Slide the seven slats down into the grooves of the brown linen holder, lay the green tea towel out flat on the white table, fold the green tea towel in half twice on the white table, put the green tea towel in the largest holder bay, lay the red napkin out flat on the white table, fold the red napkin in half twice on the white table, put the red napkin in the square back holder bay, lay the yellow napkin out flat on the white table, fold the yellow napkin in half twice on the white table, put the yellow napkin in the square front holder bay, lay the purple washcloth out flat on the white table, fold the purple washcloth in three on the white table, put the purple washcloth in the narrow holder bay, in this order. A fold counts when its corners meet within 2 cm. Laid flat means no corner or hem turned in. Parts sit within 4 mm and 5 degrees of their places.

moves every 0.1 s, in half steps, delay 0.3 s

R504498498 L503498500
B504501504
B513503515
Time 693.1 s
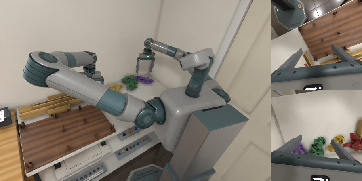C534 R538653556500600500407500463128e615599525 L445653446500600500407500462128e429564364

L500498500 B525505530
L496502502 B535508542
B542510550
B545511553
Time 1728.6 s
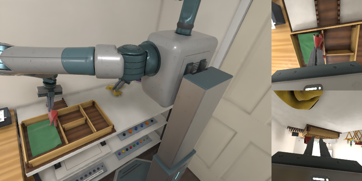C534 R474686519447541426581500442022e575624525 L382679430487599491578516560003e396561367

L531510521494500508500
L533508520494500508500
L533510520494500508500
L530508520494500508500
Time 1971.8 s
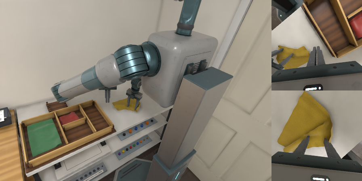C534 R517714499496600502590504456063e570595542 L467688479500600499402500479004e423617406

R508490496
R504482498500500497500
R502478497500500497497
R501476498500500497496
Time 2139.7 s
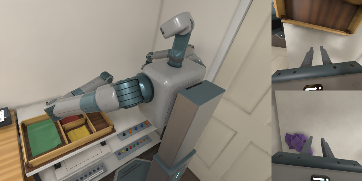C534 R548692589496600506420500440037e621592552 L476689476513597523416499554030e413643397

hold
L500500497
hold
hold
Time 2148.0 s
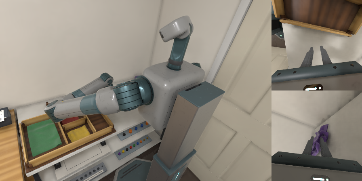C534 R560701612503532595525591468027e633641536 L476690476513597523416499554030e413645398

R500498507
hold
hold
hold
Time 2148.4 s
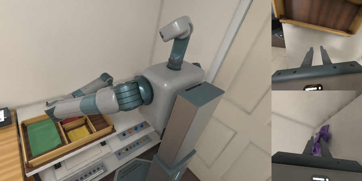C534 R561702615503532595525591468027e632641536 L476690476513597523416499554030e413645398

hold
R503496500
R503496502
R505496504
R505496504501500498500
R505496504
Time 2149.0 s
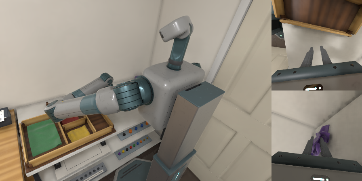C534 R561702616503532595525591468027e632641536 L476690476513597523416499554030e413645398

R503496502
R503494502
R502492501
R501490498500500500503
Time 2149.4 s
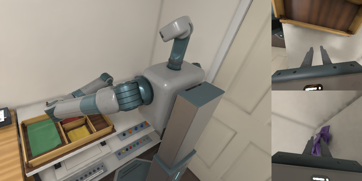C534 R561702617503532595525591468027e632640536 L476690476513597523416499554030e413645398

R500490497
R500490497500500500494
R500490497
R500490497
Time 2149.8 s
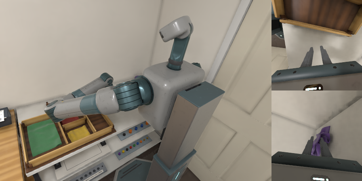C534 R562701618503532595526591468031e633640536 L476690476513597523416499554030e413645398

R501490498
hold
R500494503
R501494506500500500503
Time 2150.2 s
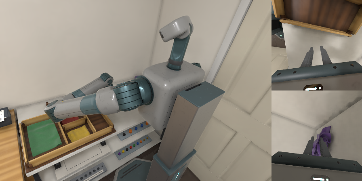C534 R562700617503532595526591468025e633639537 L476690476513597523416499554030e413645398

R501496506
R501496506500500500494
R501496506
R501496506
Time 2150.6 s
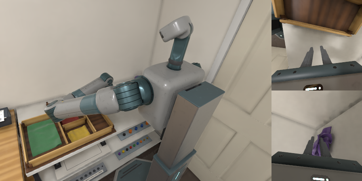C534 R562699618503532595526591468028e633639537 L476690476513597523416499554030e413645398

R502496504
R500496503
hold
hold
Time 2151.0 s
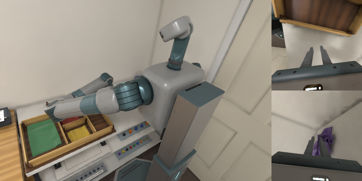C534 R562699619503532595526591468022e633639537 L476690476513597523416499554030e413645398

hold
hold
hold
hold
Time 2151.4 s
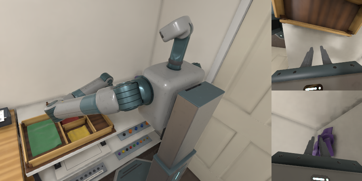C534 R562699620503532595526591468022e633639537 L476690476513597523416499554030e413645398

R501498498
hold
R502498501
R503496502
R504496505
R504496508502500501500
R506496509
R506498509502500501503
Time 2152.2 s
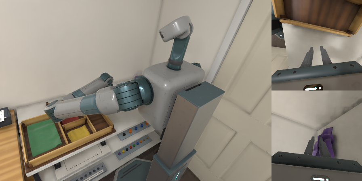C534 R562699621503532595526591468022e633639537 L476690476513597523416499554030e413645398

R506498509500500500500
R505498506
R504496505500500500495
R502496504
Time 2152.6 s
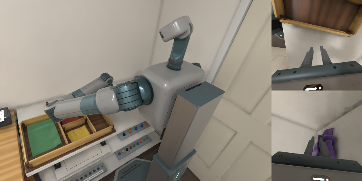C534 R563699622503532595525592469022e633638537 L476690476513597523416499554030e413645398

hold
hold
hold
hold
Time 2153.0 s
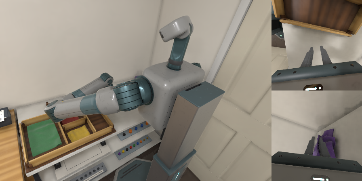C534 R564699624503532595525591468020e633638537 L476690476513597523416499554030e413645398

hold
R500498497500500500503
R501498496500500500494
R502500497
R502500497500500500497
R503502500
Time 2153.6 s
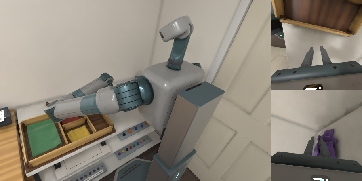C534 R564699624503532595525591468023e633638537 L476690476513597523416499554030e413645398

R501502498498500499500
R501502498
R501500498500500500497
hold
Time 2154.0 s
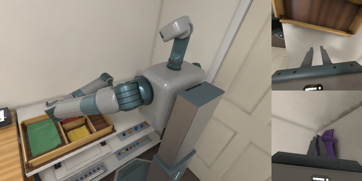C534 R564699624503532595525591468010e633638537 L476690476513597523416499554030e413645398

R501498498500500500503
hold
R501496498500502500497
R501496498
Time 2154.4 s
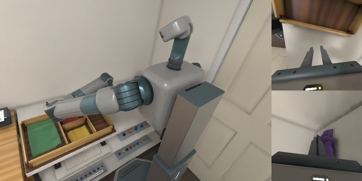C534 R564700624503532595525591468006e633638537 L476690476513597523416499554030e413645398

R501498498500500500504
hold
R501498498500500500495
hold
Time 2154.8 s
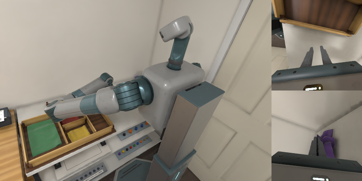C534 R564700624504533594525591467003e633638537 L476690476513597523416499554030e413645398

hold
hold
hold
hold
hold
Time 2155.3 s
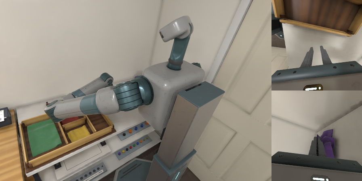C534 R564700625504533594525591467003e633638537 L476690476513597523416499554030e413645398

hold
R498494496
R495492494498500499500
R493486490e495490506
R491482486497500498500
R489480484495498496500
R489478484495500496500
R489476484495500496500
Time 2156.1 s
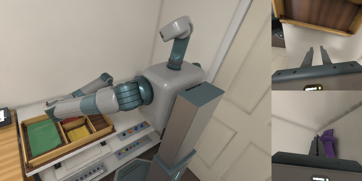C534 R564699624504533594525591467003e633638537 L476690476513597523416499554030e413645398

R488476483495500496500
R488476483496500495500
R486476482495500496500
R481474478494498495500
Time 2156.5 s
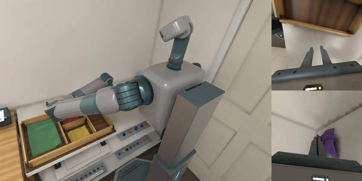C534 R562696621504536593527589464003e633636538 L476690476513597523416499554030e413645398

R477472477494498495500
R474472475491498496500
R468472473491498496500
R466470472491496496500
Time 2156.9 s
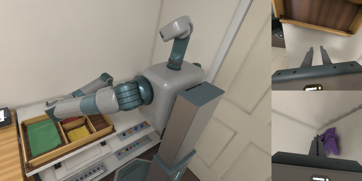C534 R559692618505539592530587462003e633634539 L476691476513597523416499554030e413645398

R465470470491496496500
R466470472491496496500
R463470472491496496500
R465468470490496497500
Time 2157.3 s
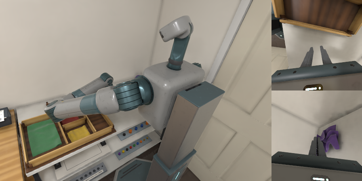C534 R554688614504543590533585458003e631633541 L476691476513597523416499554030e413645398

R464466465490494497500e480484513
R462464461488492499500e485482513
R460464457487492500500e485482513
R460464454487490500500
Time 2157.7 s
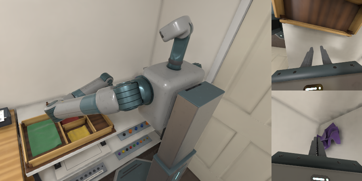C534 R548683610503548588536581454003e629631542 L476691476513597523416499554030e413645398

R460462454487490500500
R461462452487490500500
R459462451486488502500
R459462451486488502500
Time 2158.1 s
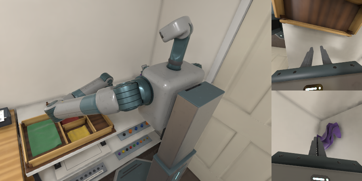C534 R542678604499553585538579451003e627628544 L476691476513597523416499554030e413645398

R459460451488488503500
R460462450488488503500
R462464448488488503500
R463464446486488505500
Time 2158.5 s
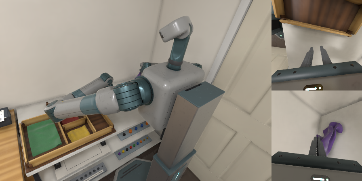C534 R535671595493560579541575447003e625626545 L476690476513597523416499554030e413645398

R462464444487488507500
R462466444487488507500e488484509
R462468444487486507500
R464468442487486507500
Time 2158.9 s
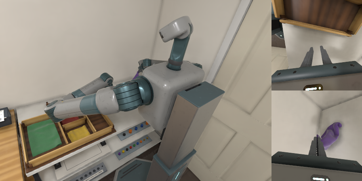C534 R528666586486566574543572445003e622624547 L476690476513597523416499554030e413645398

R467468442488486509500
R465466440488486509500
R465466443488486509500
R465466443488486509500
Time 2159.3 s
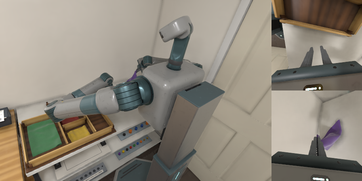C534 R522660577477570568544569443003e620621548 L476690476513597523416499554030e413645398

R467468445487486510500
R468470443487486510500
R470472444489486512500
R471474443490486513500
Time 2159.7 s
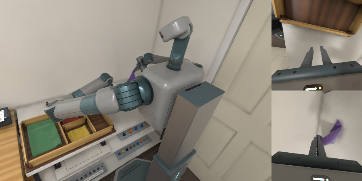C534 R517656569469572562545568442003e618620549 L476691476513597523416499554030e413645398

R472474444489484514500
R472476444489484514500
R474474445489484514500
R476476446490484513500
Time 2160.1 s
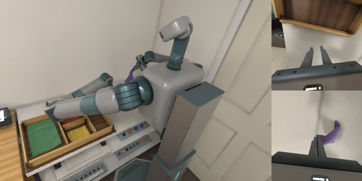C534 R511651559459574553545567442003e617619549 L476691476513597523416499554030e413645398

R476476449490486513500
R482482458493488510500
R487486467492492507500
R492490481
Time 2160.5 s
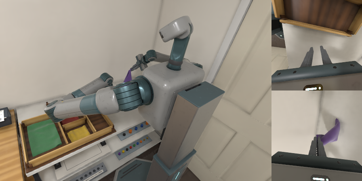C534 R507647551450573546545567442003e618619549 L476690476513597523416499554030e413645398

hold
R498498496500498500500
hold
hold
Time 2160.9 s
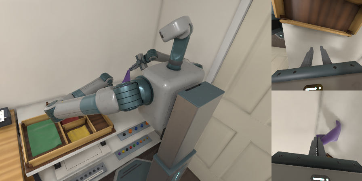C534 R505645545444573539545567441003e618619549 L476690476513597523416499554030e413645398

R502498497
hold
hold
hold
